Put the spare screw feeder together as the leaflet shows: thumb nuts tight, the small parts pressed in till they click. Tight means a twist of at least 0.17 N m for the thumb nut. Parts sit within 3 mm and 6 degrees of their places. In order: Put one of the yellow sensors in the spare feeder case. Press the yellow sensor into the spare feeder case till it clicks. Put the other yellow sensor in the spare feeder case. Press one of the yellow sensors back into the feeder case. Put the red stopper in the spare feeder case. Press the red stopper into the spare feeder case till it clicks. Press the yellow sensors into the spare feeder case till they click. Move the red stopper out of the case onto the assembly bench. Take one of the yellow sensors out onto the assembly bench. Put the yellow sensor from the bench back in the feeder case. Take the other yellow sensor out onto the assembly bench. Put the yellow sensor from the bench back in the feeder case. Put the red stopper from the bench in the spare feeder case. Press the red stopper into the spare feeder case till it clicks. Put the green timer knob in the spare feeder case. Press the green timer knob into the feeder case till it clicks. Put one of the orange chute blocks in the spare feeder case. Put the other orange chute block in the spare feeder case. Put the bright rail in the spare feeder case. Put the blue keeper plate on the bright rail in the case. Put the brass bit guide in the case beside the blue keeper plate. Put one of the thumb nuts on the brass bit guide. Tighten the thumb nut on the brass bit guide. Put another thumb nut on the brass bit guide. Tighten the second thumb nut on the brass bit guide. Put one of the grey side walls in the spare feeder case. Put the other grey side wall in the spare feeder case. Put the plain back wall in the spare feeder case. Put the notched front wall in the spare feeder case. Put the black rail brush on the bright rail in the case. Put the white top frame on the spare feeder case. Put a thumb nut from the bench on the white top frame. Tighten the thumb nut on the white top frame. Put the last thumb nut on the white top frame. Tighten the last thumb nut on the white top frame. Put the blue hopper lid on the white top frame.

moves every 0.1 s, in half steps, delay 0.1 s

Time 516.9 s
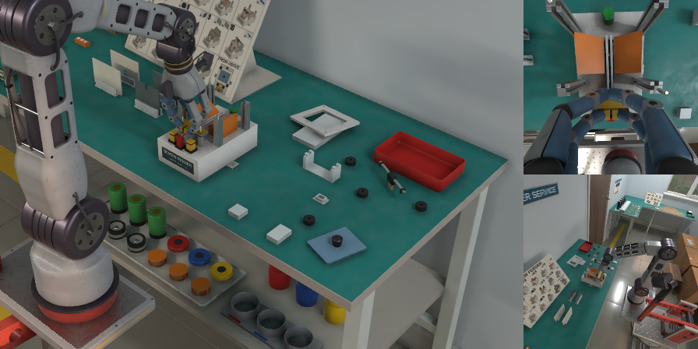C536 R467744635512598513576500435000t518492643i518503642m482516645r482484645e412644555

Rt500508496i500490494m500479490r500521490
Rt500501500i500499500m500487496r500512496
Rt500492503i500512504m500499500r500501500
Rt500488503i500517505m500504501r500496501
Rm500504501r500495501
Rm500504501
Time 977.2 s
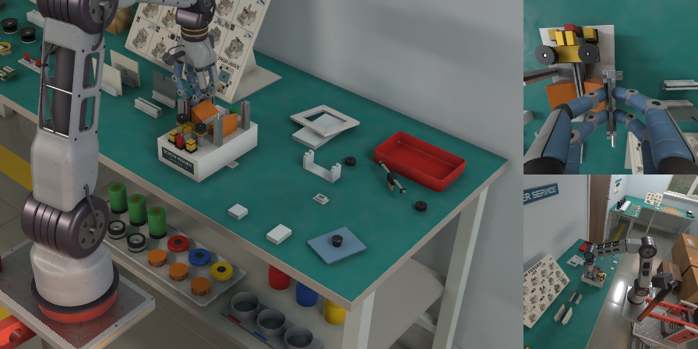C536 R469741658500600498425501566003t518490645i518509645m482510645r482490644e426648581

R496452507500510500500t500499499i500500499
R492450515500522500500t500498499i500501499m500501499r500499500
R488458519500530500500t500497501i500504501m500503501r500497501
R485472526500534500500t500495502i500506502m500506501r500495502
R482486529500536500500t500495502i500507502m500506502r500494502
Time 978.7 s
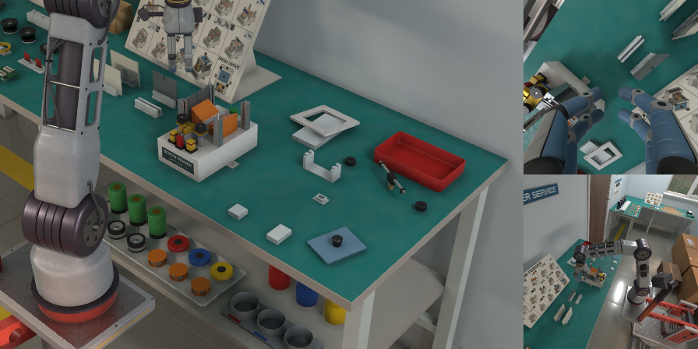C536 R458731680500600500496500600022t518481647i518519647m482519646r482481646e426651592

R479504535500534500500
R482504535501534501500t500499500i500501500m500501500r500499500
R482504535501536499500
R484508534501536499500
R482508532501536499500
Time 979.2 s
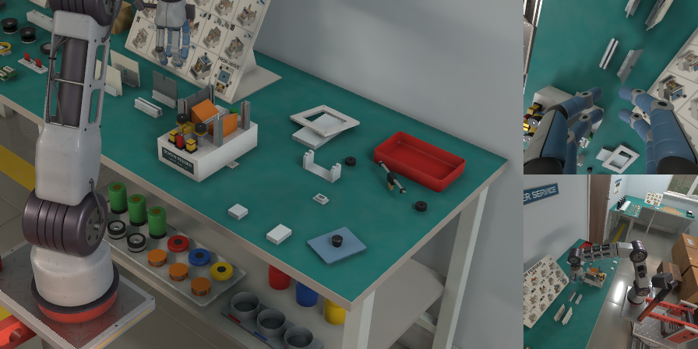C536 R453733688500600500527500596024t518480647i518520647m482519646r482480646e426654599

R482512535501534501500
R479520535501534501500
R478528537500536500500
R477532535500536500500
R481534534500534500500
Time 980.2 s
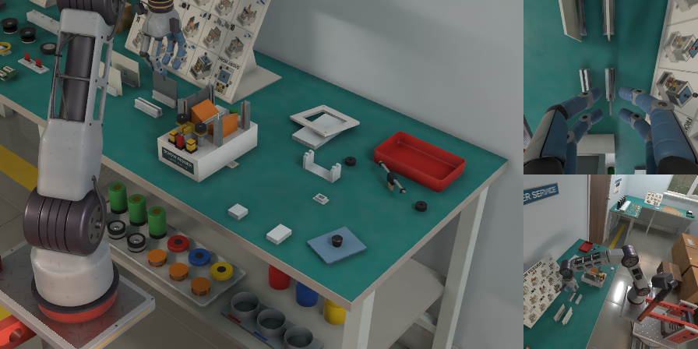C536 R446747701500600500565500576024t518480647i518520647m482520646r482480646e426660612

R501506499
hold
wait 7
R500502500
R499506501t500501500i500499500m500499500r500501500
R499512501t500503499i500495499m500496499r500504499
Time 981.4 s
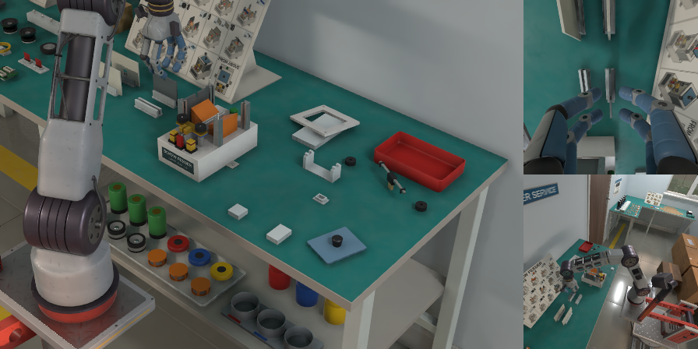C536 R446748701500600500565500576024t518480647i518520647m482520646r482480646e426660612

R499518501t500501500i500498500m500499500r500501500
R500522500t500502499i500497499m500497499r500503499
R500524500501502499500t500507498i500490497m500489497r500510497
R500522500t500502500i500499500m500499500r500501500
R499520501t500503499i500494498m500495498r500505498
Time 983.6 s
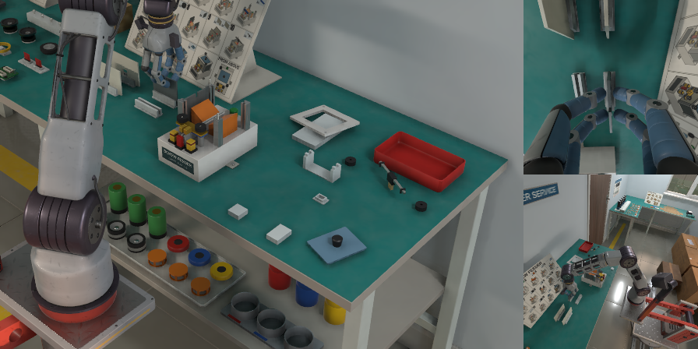C536 R446756701501600500566499576003t518489645i518508644m482509644r482491644e426661614

Rt500508497i500488495m500488495r500512495
Rt500518492i500476487m500476487r500525487
Rt500516492i500477487m500477487r500524487
Rt500516492i500476486m500476486r500525486
hold
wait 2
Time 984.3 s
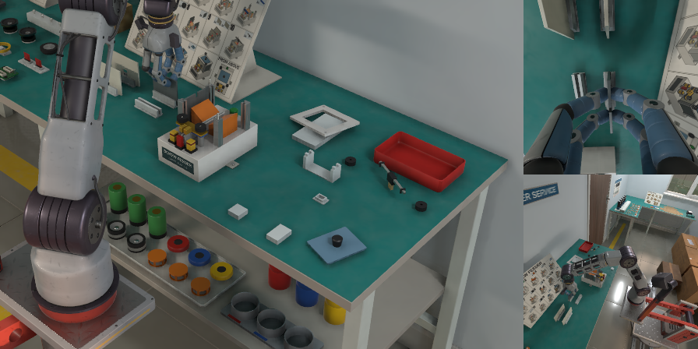C536 R446756701501600500566499576000t518492644i518506644m482507644r482493644e426661614

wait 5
R500492500
R500480500
R500460500500498500500
R500444497500496500500
R502428494500490500500
R505422491500482500500
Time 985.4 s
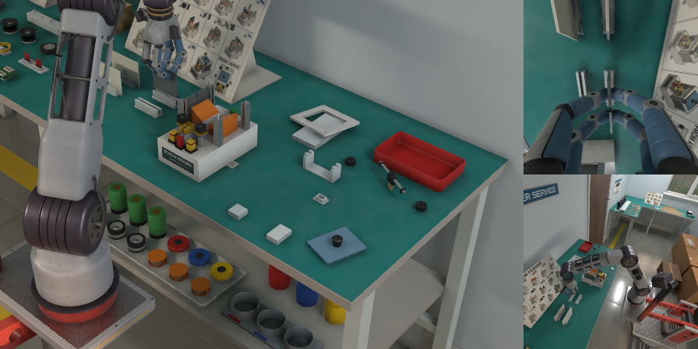C536 R446747701501600501564499577000t518492644i518506644m482507644r482493644e425659611

R508422488500476500500
R507428483500472500500
R513442474500468500500
R516452466500466500500
R522462463500464500500
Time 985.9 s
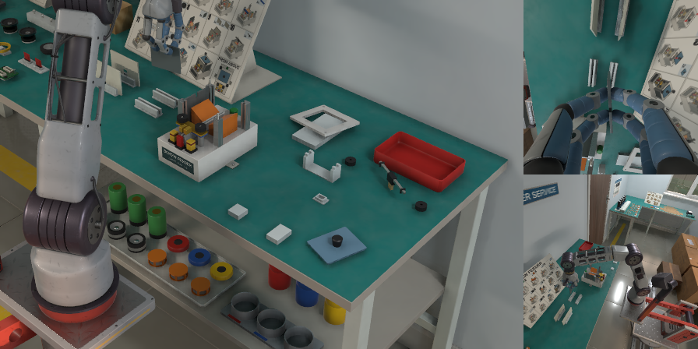C536 R448730696501600501545499589000t518492644i518506644m482507644r482493644e425655604

R523462462499464499500
R523462462499464499500
R520462462500464500500
R520462462500464500500
R520462462499464499500
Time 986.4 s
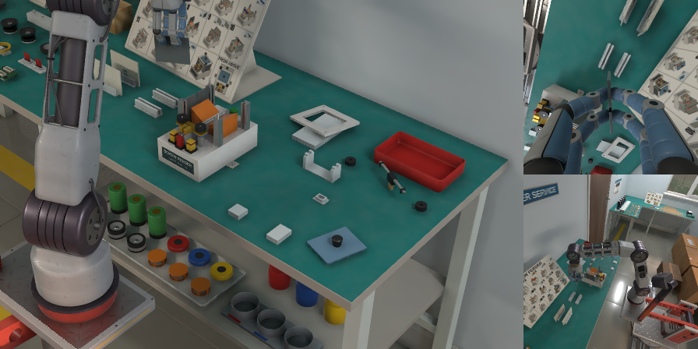C536 R454720687500600501515498599000t518492644i518506644m482507644r482493644e425652595

R525466460499464499500
R529472456500464500500
R535482448500464500500
R542492441500464500500
R544500438499464499500
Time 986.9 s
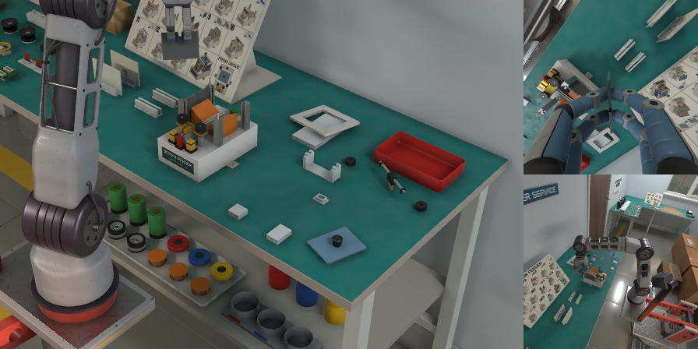C536 R461714675501600502483499599000t518492644i518506644m482507644r482493644e425649585

R546502439499464499500
R545502441499464499500
R545502441500464500500
R546502439500464500500
R549502439500464500500
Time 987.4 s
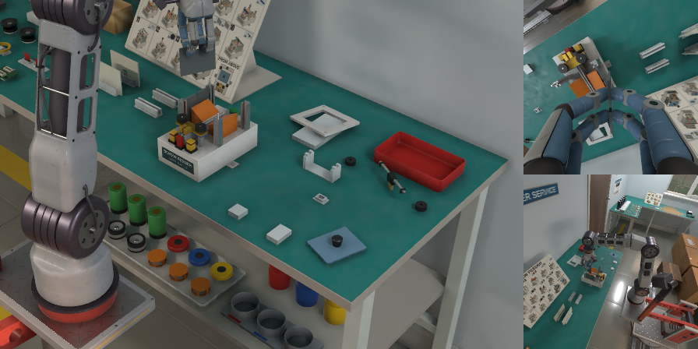C536 R472714660500600502454498589000t518492644i518506644m482507644r482493644e424647576

R547500440499464499500
R549502442499464499500
R553510446499470499500
R556520448500476500500
R546530460500482500500
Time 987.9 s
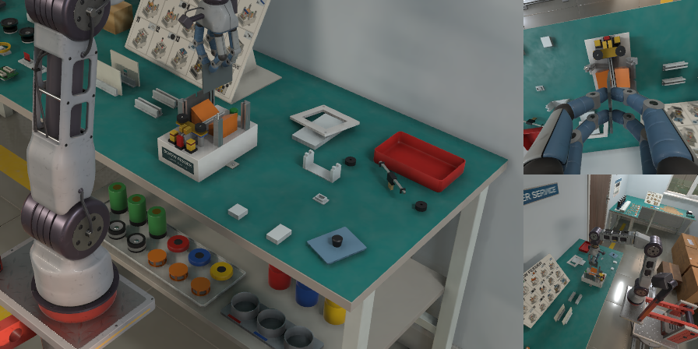C536 R484716645500600502430499572000t518492644i518506644m482507644r482493644e425646571

R530536473499488499500
R513534488
R507524495
R503512500
R500504500
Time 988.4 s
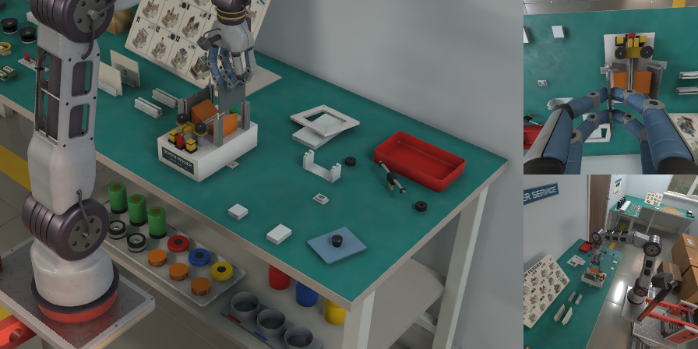C536 R490723640500600501425499567000t518492644i518506644m482507644r482493644e426646571

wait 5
Rt500516491
hold
hold
R500502500
R499502499499502499500
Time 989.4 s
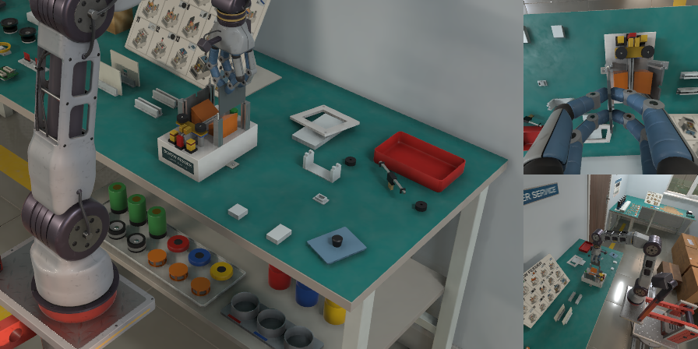C536 R490723640500600501425499567000t518492644i518506644m482507644r482493644e426646571

R499504499497502497500
hold
R500506500
R500506500
R500506500
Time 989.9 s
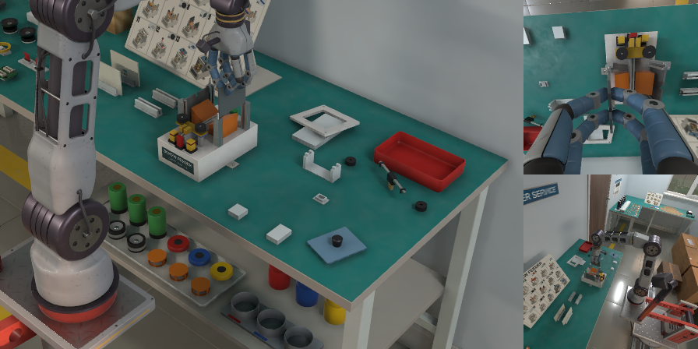C536 R489724640501600500426501567000t518492644i518506644m482507644r482493644e426646571

R500504500
hold
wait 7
R500504500
R499506499
R500510500
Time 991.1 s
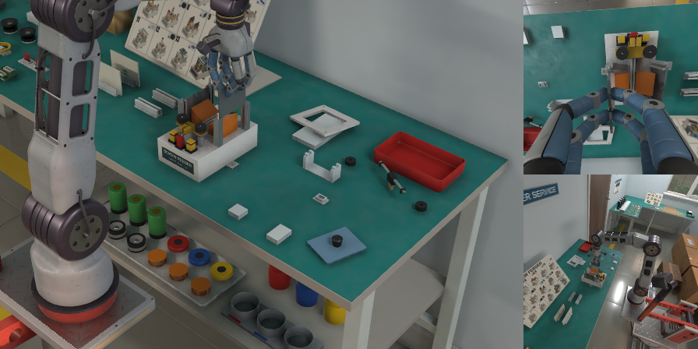C536 R489725640501600500426501567000t518492644i518506644m482507644r482493644e426646571

R501512499
R501518499
R500518500
R500520500499500501500
R499522499
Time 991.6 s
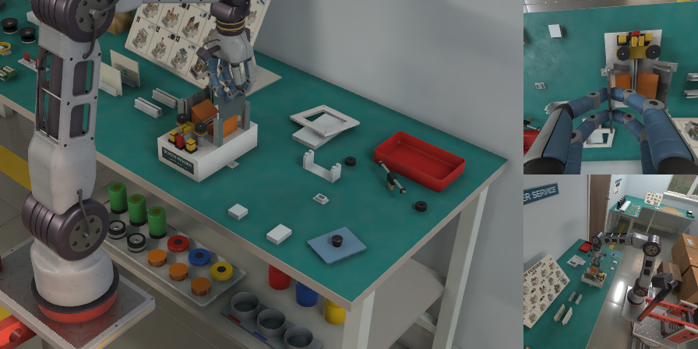C536 R489729640501600500426501567000t518492644i518506644m482507644r482493644e427646572

R500522500
R500522500
R500522500
R500520500
R500520500
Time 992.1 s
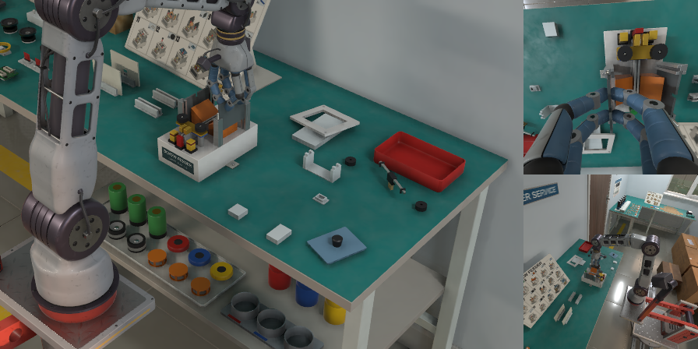C536 R489735640500600499426501567000t518492644i518506644m482507644r482493644e428647573

R500522500
R500520500
R500518500
R500512500
hold
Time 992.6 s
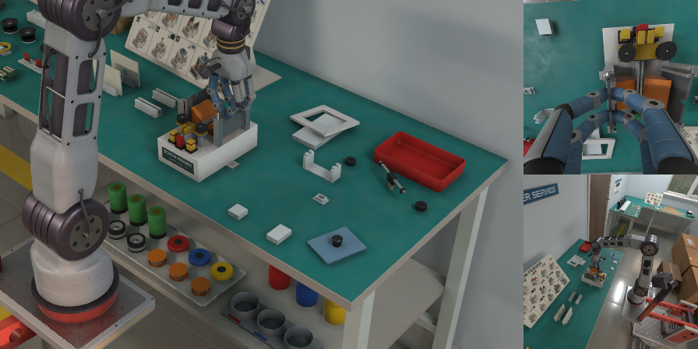C536 R489740640500600499426501567000t518492644i518506644m482507644r482493644e429647574

R500502500
hold
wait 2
R500502500
R500504500
R500506500
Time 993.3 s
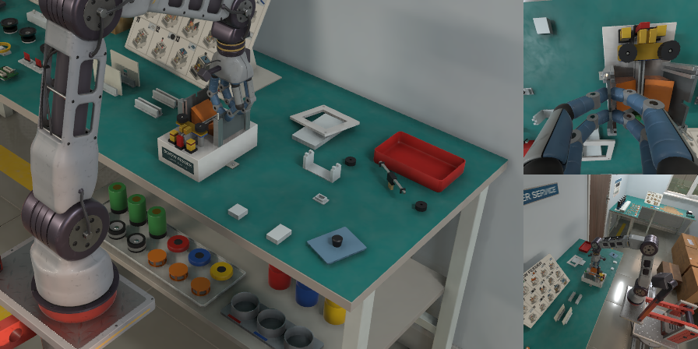C536 R489741640501600499426501567000t518492644i518506644m482507644r482493644e429647575

R500506500
R500506500
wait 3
R500500500t500509496i500488494m500487494r500513494
Rt500499500i500499500m500499500r500501500
Ri500501500m500501500r500499500
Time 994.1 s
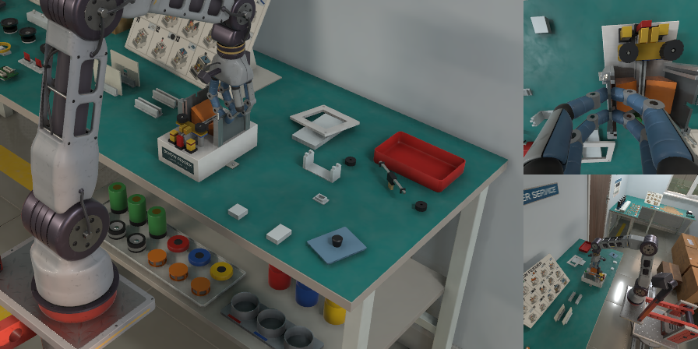C536 R489742640501600499426501567000t518491645i518507644m482507644r482492644e429647575

hold
Rt500500499i500500499m500500499r500500499
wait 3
R500490500
R497476500i500501500m500501500
R495456503500504500500i500501500m500501500
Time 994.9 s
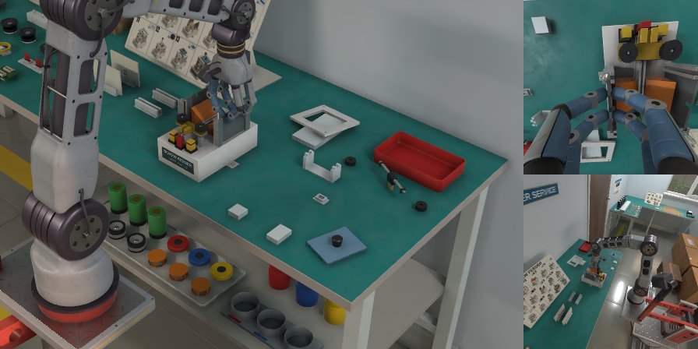C536 R489740640500600499426501567003t518489644i518508644m482509644r482490644e428647574

R489444509500512500500t500498500i500501500m500501500r500499500
R478440518500522500500i500501500m500501500
R466446529500530500500t500496501i500505501m500504501r500496501
R453466541500536500500t500496502i500507502m500506502r500494502
R445486550500536500500t500496502i500507502m500506502r500494502
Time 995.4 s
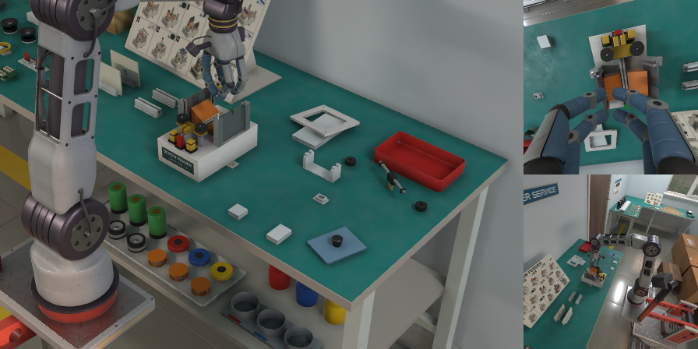C536 R483727646501600499441501581011t518486645i518512645m482513645r482487645e425646573

R442498556501536501500t500497502i500505502m500505502r500495502
R442498556501536501500t500497501i500504501m500504501
R440500556501536501500r500498500
R440500556501536501500r500498500
R440498556501536501500t500499500i500501500m500501500
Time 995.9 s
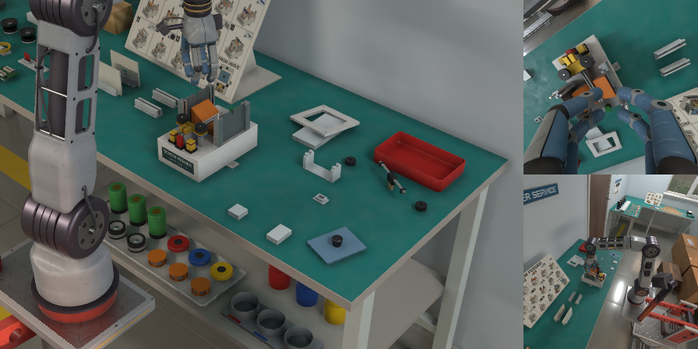C536 R468727660501600500468501595021t518482647i518518647m482518646r482482646e424647578

R440498556501536501500t500499500i500501500m500501500r500498500
R440498556501536501500i500501500m500501500
R437500556501536501500
R434504556501536501500
R430508561501536501500
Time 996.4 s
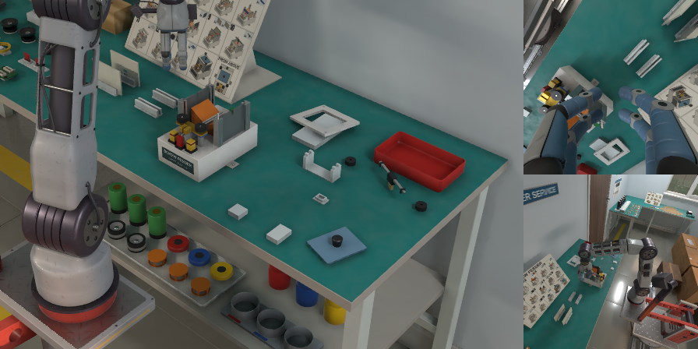C536 R453726674500600500499500600023t518481647i518519647m482519647r482480647e423649586

R427514564500536500500
R422518567500534500500
R421520569501534501500
R421516569501536501500
R422516567501536501500
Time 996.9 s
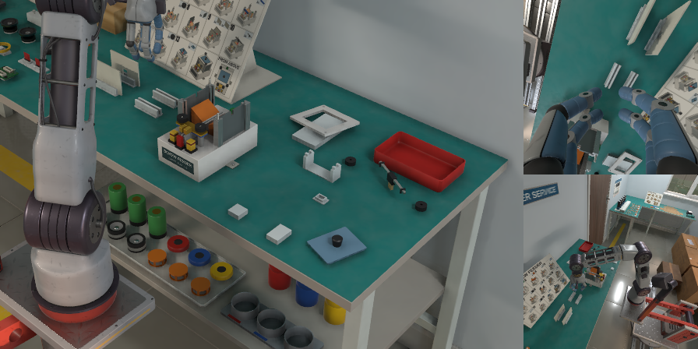C536 R434730691500600500530500596023t518481647i518519647m482519647r482480647e420653599

R423516566500536500500
R426518565500536500500
R425522567501536501500
R426532565501532501500
R431542559501528501500
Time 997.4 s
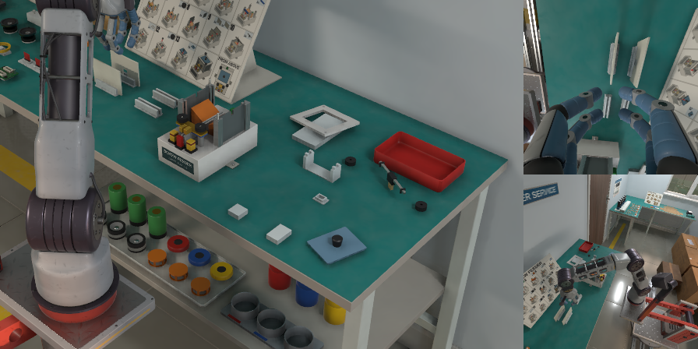C536 R415736708500600500557500582023t518481647i518519647m482519647r482480647e414661614

R449554546500520500500
R468558527501514501500
R485550511
R496532502
R501516499
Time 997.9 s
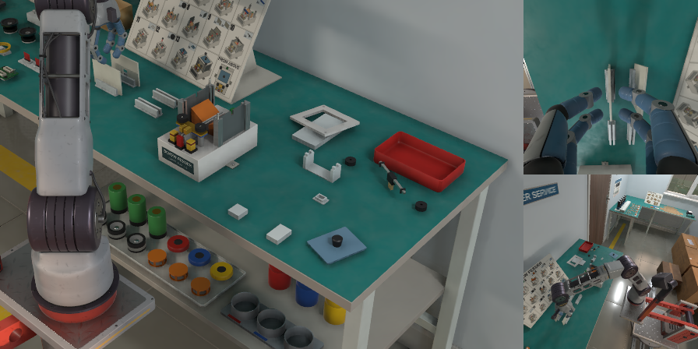C536 R408747714500600500566500575023t518481647i518519647m482519647r482480647e411666622

hold
hold
R500500500
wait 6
R500502500
R500504500t500501500i500499500m500499500r500501500
R499510499
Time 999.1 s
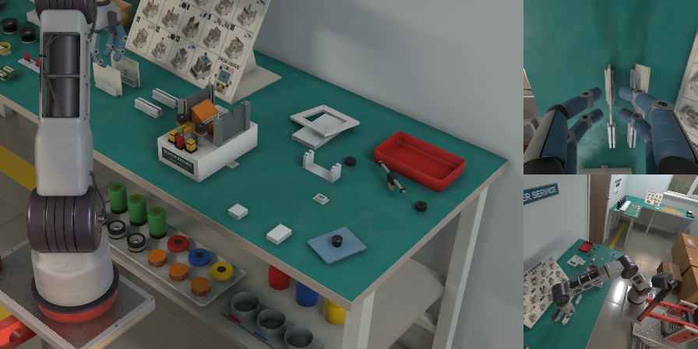C536 R408749714500600500565500576023t518481647i518519647m482519647r482480647e411666622

R499516499t500502500i500498500m500498500
R500520500499500499500t500502499i500497499m500497499r500503499
R503522500t500507498i500490497m500490497r500510497
R501520499t500501500i500499500m500499500r500502500
R501518499t500503499i500495499m500495499r500504499
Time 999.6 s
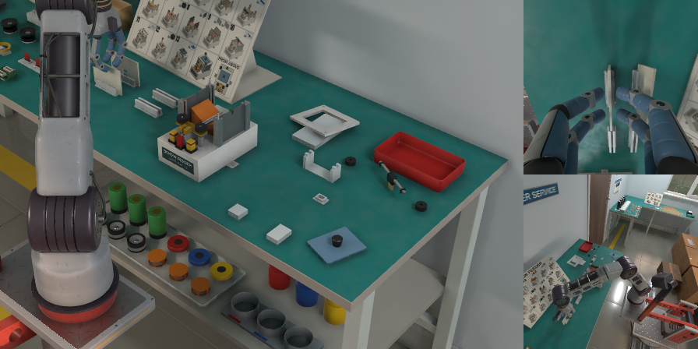C536 R408753714500600500565500576011t518486645i518513645m482513645r482487645e411667623

R500514500t500498501i500503502m500503502r500497502
R499508501
R499504499i500503501m500503501
hold
R500500500
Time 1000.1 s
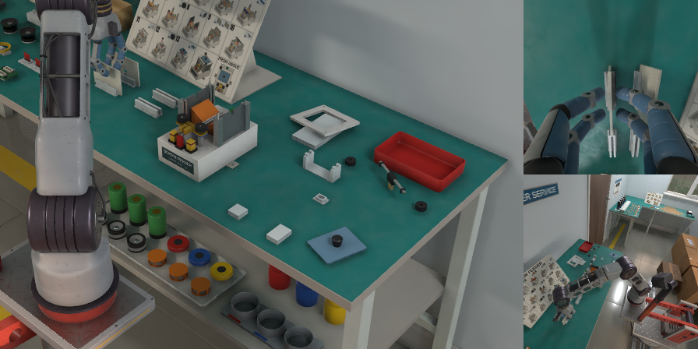C536 R408755714500600500565500576016t518484646i518516647m482516646r482484647e411667623

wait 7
Rt500503500i500497500m500497500r500504500
Rt500502500i500496499m500496499r500504499
Rt500509497i500487495m500487495r500514495
Rt500501500i500498500m500499500r500502500
Rt500505499i500494498m500494498r500507498
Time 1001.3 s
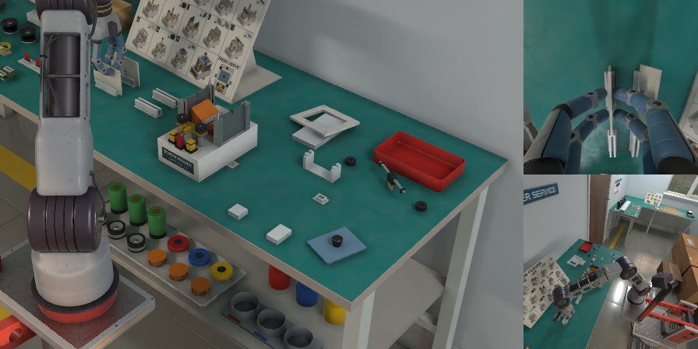C536 R408755714500600500565500576003t518490645i518508644m482509644r482491645e411667623

Rt500509496i500487494m500487494r500514493
Rt500515493i500479489m500479489r500522488
Rt500516491i500476486m500475486r500525485
Rt500516491r500525485
Rm500476486
hold
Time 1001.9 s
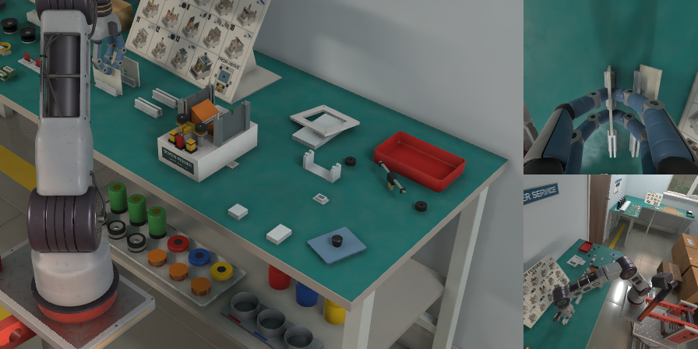C536 R408755714500600500565500576000t518492644i518506644m482507644r482493644e411667623

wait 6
R500490500
R500478500
R501458501
R503442500
R508426497
R515420492
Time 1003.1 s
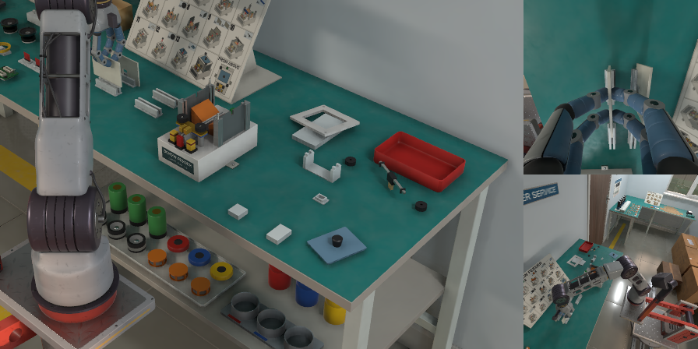C536 R408746714500600500565500576000t518492644i518506644m482507644r482493644e411665621

R527424484
R538432475
R549450466
R558462458
R567472455
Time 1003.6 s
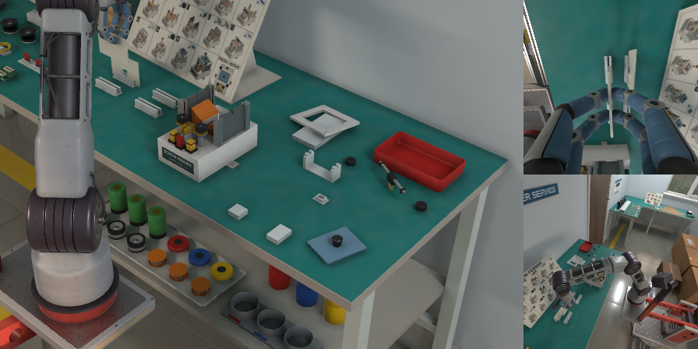C536 R417730708500600500566500576000t518492644i518506644m482507644r482493644e415660613

R572472455
R574472453
R572470452
R571470450
R569470452499502499500
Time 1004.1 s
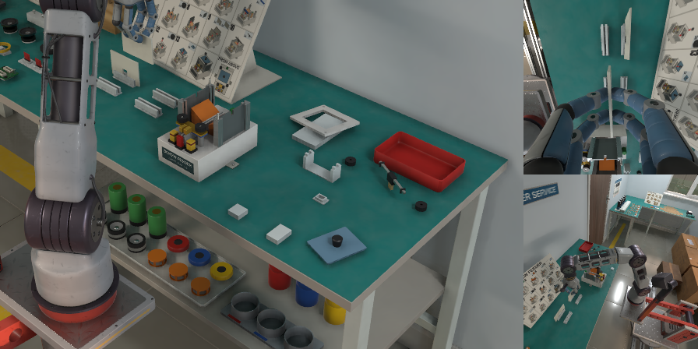C536 R434723696500600500565500576000t518492644i518506644m482507644r482493644e421654602

R571470453
R574472453
R575478452
R575486449
R575490449
